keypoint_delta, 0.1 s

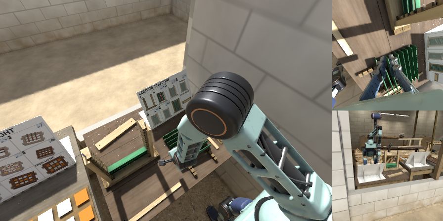R 57 812 292, -8 93 35, -50 -34 80, 12. Base. Camera 948, 1 79 61, 100 -1 0

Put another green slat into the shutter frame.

R541504533519505469518515472 B500500500
